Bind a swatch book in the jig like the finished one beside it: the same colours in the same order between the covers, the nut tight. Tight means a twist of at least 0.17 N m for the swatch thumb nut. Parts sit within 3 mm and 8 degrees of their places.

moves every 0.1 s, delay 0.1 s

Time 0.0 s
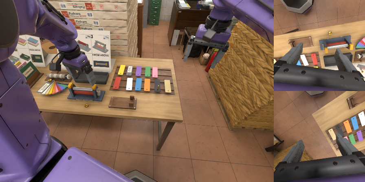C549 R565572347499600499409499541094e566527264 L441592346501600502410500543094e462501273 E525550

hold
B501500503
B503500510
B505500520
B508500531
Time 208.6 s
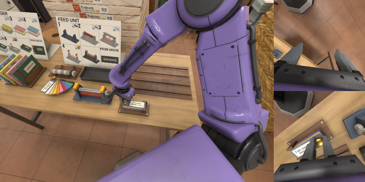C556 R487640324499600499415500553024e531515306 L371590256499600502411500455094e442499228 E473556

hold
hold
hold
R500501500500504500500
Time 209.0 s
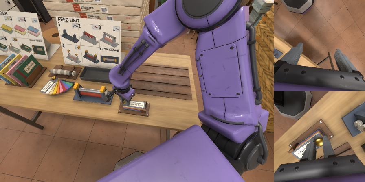C556 R487640324499600499418500558024e531515306 L371590256499600502411500455094e442499228 E473556

R500501500500507500500
R500501500500509500500
R500501500500510500500
hold
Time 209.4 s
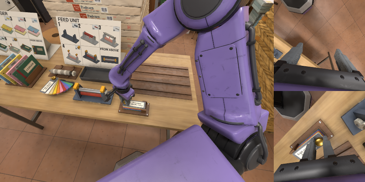C556 R487640324499600499422500563024e530515305 L371590256499600502411500455094e442499228 E473556

hold
hold
hold
R500501499500502500521
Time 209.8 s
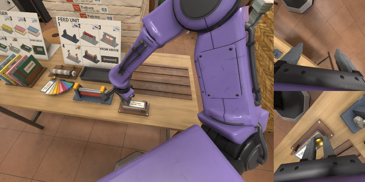C556 R487640324499600499425500566024e529514305 L371590256499600502411500455094e442499228 E473556

hold
hold
hold
hold
hold
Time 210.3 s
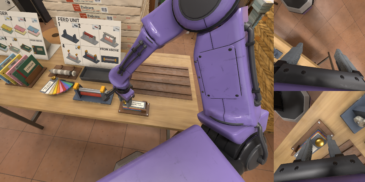C556 R487640323499600499426500567045e529514304 L371590256499600502411500455094e442499228 E473556

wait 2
R500494500
R500487500
R500478500
R500474500e518488494
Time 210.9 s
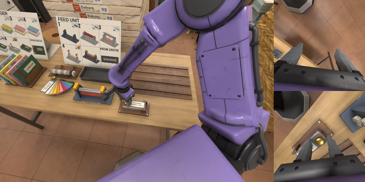C556 R487637323499600499426499567045e531513303 L371590256499600502411500455094e442499228 E473556

R500479500
hold
hold
hold
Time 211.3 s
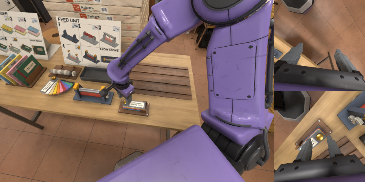C556 R487632323499600499426499567045e534511302 L371590256499600502411500455094e442499228 E473556

hold
hold
R501485500500500500540
R501471500500500500540
R501459500500500500540
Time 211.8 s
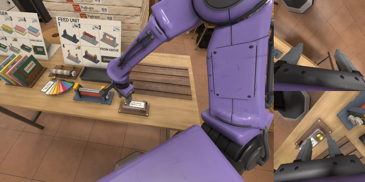C556 R487631323499600499426500567050e535510302 L371590256499600502411500455094e442499228 E473556

R501457499500500500513
R500463499
R500472500e516493492
R500483501
